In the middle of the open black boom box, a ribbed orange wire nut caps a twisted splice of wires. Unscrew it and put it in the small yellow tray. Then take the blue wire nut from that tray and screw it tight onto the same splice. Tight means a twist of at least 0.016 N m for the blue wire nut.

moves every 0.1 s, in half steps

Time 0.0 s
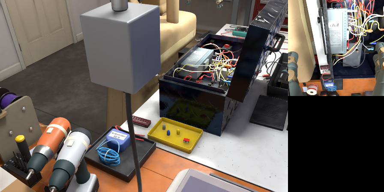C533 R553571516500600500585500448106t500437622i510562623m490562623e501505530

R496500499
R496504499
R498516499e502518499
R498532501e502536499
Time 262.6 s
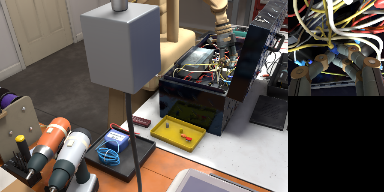C533 R577624491519592465580507560000t500491622i510508623m490500622e523543523

R498498499491500505500t500504498
Ri500497499m500498499
Ri500497499
Rt500503499
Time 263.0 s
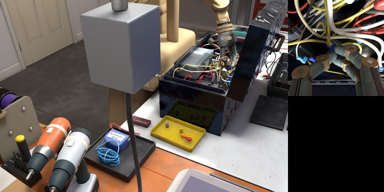C533 R577624491517590461580511559000t500494621i510504622m490501622e523543524

hold
hold
hold
R496498499t500503499
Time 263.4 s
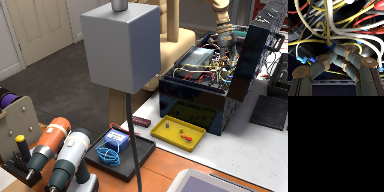C533 R577624491517590461580511559000t500494621i510503622m490501622e524543524

Rm500497499
Ri500498500
hold
R496498501t500504498i500498499
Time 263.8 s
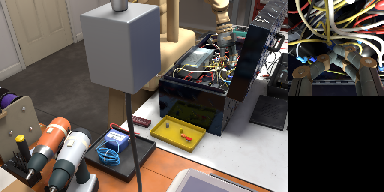C533 R577624491517591461580511559000t500494621i510503622m490501622e523543524

R495492504i500497499
R495484505t500505498
R495482505m500496498
R493486506
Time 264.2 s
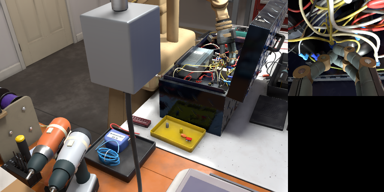C533 R577621492517590461580511559000t500495621i510502622m490501622e522542525

R495492504t500505498i500497499
Rt500506497i500496498m500495497
hold
Rm500495498
Rt500505498i500497499m500496499
Rt500500499i500503500m500502500
Rt500492501i500511501m500511501
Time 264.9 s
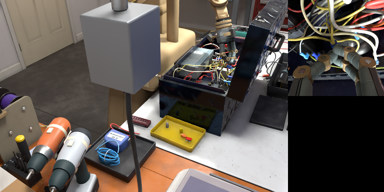C533 R576620492517590461580511559000t500495621i510503622m490502622e522541525

Rt500487502i500514502m500516501
Rt500488502m500514501
Ri500508501
Rt500497500
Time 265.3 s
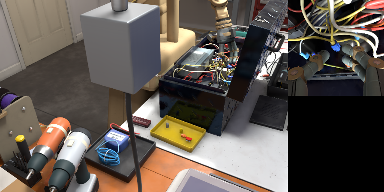C533 R576620492517590461580511559019t500483623i510516623m490516623e522541525

hold
R496500499504500499500
R495502495514500492500
R493502491524500483500
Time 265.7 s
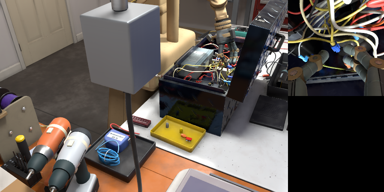C533 R576621492521592468580503560021t500482622i510517623m490517623e521540524

R493502491529500479500
R493504491530500481500
R493504491530498481500
R494504493529498479500
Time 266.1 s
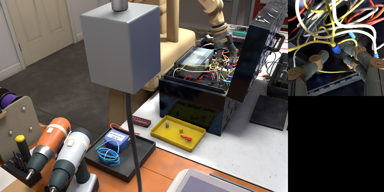C533 R576622490534593489578478558021t500482622i510517623m490517623e517539518

R494504493529500479500
R496506495530500481500
R496506495530498481500
R498506494529498479500
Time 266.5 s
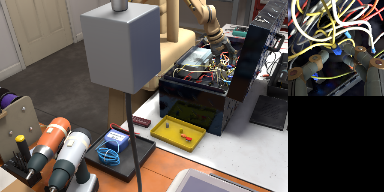C533 R575623489547588510573455551021t500482622i510517623m490517623e514541511

R499506496529498479500
R497506497529498479500
R498504499529500479500
R498506499529500479500
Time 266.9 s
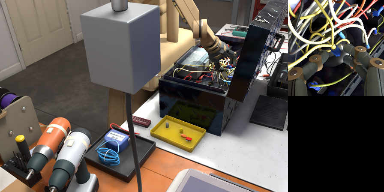C533 R576624489559575529565434538021t500482622i510517623m490517623e513546503

R499506498529498479500
R498504499529498479500
R496504499530500481500
R498504499528500482500
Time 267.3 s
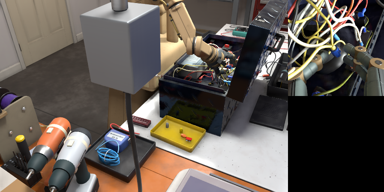C533 R576625489569557544554419522021t500482622i510517623m490517623e513554495

R498504499528498480500
R495502497526500482500
R496500499516500489500
hold
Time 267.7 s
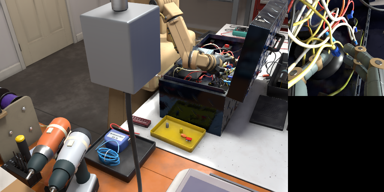C533 R576625489574543553545411510021t500482622i510517623m490517623e512563491

R498500501
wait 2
Rt500504500i500495500m500496500
Rt500505500i500494500m500495500
Rt500505500m500495500
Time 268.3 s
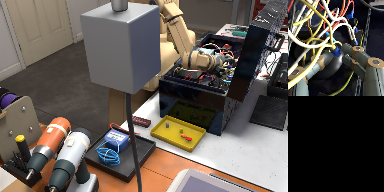C533 R576625489573543552545411510014t500486622i510513623m490513623e512563491

Rt500505500i500494500m500494500
Rt500505500i500494500m500494500
Rt500505500i500494500m500494500
Rt500505500i500494500m500494500
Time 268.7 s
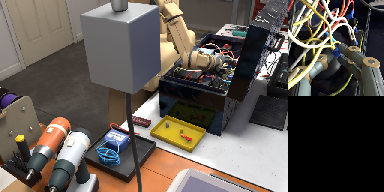C533 R576625489573543552545411510004t500490623i510509624m490507624e512563491

Rt500500499i500499499m500494500
R498498501497500503500m500494500
R498496501484500511500t500499499m500494499
R497496503475500515500t500505498i500494498m500498498
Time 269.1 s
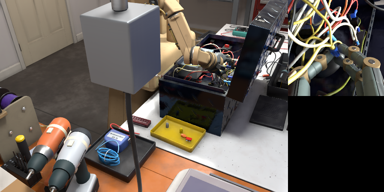C533 R576625489571551549550415517002t500489622i510509623m490502624e512561492

R497496503472502518500t500509497i500492497m500497497
R499494502470502519500t500509497i500492497m500497497
R499494502471500521500
R499496502471500521500t500505498i500493498m500499500
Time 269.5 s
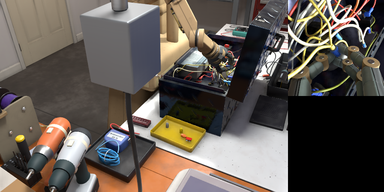C533 R576625489563570534561429534000t500492622i510508623m490500621e513550499

R499496502470502519500t500503499i500495499m500501501
R499496502470502519500
R499496502472500518500i500494498
R499496502472500520500t500505499
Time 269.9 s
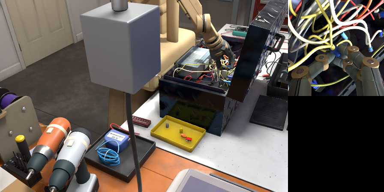C533 R576624490552584517570447547000t500491622i510508624m490501622e514544506

R499496502471502521500t500505498i500493497m500499499
R499498502470502519500i500494498
R499498504470500519500t500504498m500501500
R501498504470500519500m500501500
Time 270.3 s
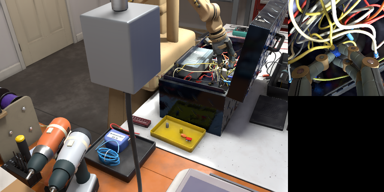C533 R576624490539592496577470557000t500491622i510509624m490501622e516541513

R501498502472502518500
R499498502472502518500
R499498502471502521500
R499498502471502521500
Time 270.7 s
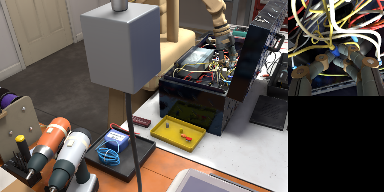C533 R577624491525594475580494560000t500491622i510508624m490501622e520541520

R499500502470502519500
R498498501473502516500
R498498501484500509500
hold
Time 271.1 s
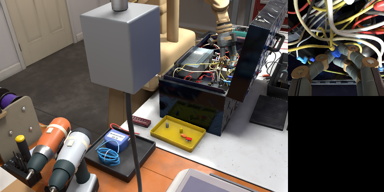C533 R577624491517590461580511559000t500491622i510508624m490501622e523543524

Rt500505498m500499500
hold
Rt500504499i500496499
Rt500501500i500499500m500501500
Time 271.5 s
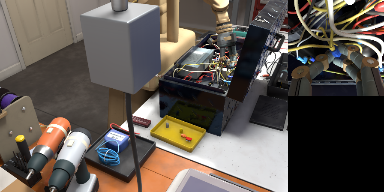C533 R577624491517590461580511559000t500491622i510508624m490501622e523543524

Rt500499500i500501500
Rt500498500i500501500m500502500
Rt500497499i500502499m500503500
Ri500503499m500504500
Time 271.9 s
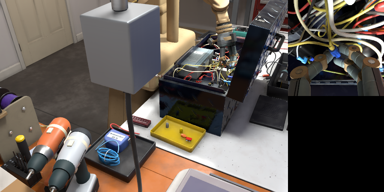C533 R577624491517590461580511559003t500489622i510510624m490503622e523543524

Rt500493500i500507500m500510501
Rt500493500i500507499m500512501
Rt500495500m500511501
Rm500507501
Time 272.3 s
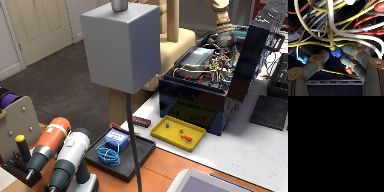C533 R577624491517590461580511559019t500483622i510516623m490514623e523543524

Ri500501500
hold
hold
Rm500501500
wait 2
R495500497518500489500i500499500m500499500
R493500496537498477500t500504499i500497499m500497499
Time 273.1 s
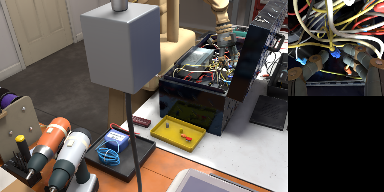C533 R577624491519592466580505560020t500482622i510517623m490517623e522542523

R492498494542498474500t500501500i500498500m500498500
R494500493542500472500t500502499i500498499
R494502493542500472500t500500501i500500501
R494500493542498472500
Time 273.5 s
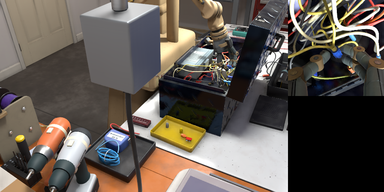C533 R576624490538592495577471556016t500485621i510515623m490515623e517540514

R495500495544498471500
R497502497544498471500
R497502497541498470500
R497502497541498470500i500500499
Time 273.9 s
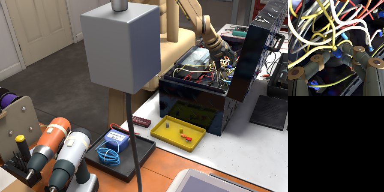C533 R576625489556579524567439542017t500484622i510515624m490515623e514545504

R497504497542498472500
R497504497542498472500
R495504497542498472500
R495504497538500473500
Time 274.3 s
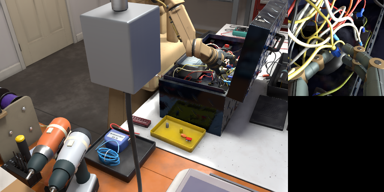C533 R576625489570554547552416519017t500484622i510515623m490515623e512558493

R495502497524500483500
hold
hold
hold
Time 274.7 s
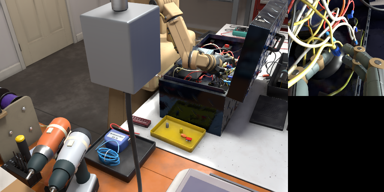C533 R576625489573543552545411510017t500484622i510515623m490515623e512563491

hold
hold
R499500502
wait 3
Rt500506500i500496500m500495500
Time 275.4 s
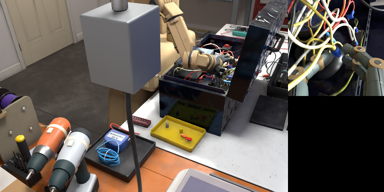C533 R576625489573543552545411510017t500484622i510515623m490515623e512563491

hold
Rt500506500m500495500
Rt500506500i500496500m500495500
Rt500506500i500496500m500495500
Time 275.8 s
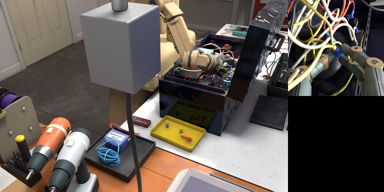C533 R576625489573543552545411510005t500491623i510512623m490509623e512563491

Rt500506500i500496500m500495500
Rt500500499i500501500m500495500
Rm500494500
Rm500494500
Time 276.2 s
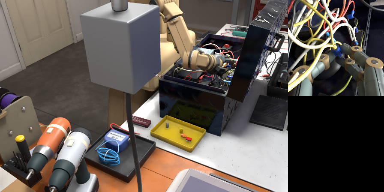C533 R576625489573543552545411510002t500492622i510512623m490504624e512563491

Rm500494500
Rt500505499i500496499m500498499
Rm500499498
hold
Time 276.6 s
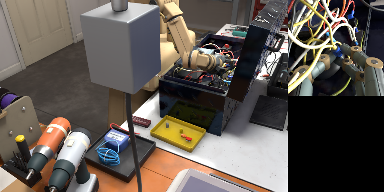C533 R576625489573543552545411510000t500494622i510512623m490502623e512563491

Ri500496499
Rt500504498
Rm500498499
R498496501491500505500t500506497i500494498m500496498
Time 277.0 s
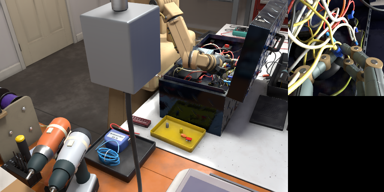C533 R576625489573543552545411510000t500495622i510512623m490502623e512563491

R498494501472500518500t500509496i500491497m500494497
R499492502456502529500m500493497
R499492504451502532500t500510495i500490496m500493497
R500494506451502532500t500511494i500490496m500492496
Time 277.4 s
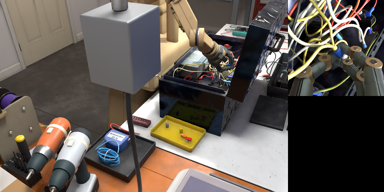C533 R576625490562572532563431536000t500496622i510511623m490501622e513550499

R499494504451502532500t500512493i500489495m500491495
R499494504451500534500t500514493i500487495m500490495
R499496504451500534500t500514492
R502496506451502532500m500489494
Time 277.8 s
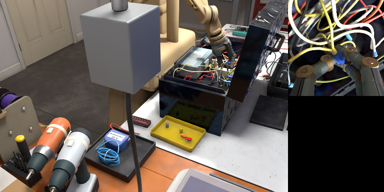C533 R576624490541591501576466555000t500500620i510504621m490500622e516541511

R502496506450502531500t500512493i500493497m500488494
R502496506450502531500
R501498504451504532500m500489494
R500498500458504526500i500493497m500489494
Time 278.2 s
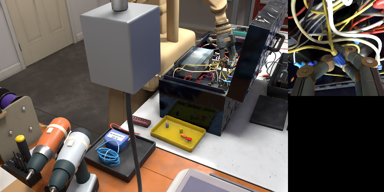C533 R577624491519592466580505560000t500501619i510503620m490500622e522542522

R499498498477502513500
Rt500507496i500497498m500492496
Rt500503499i500501500m500497498
hold
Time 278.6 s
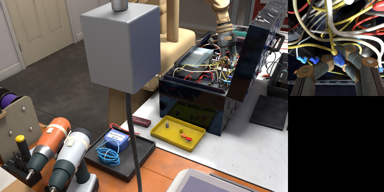C533 R577624491516590461580511559000t500500620i510504621m490501622e524544524

hold
Ri500499500
R496498499m500495498
hold
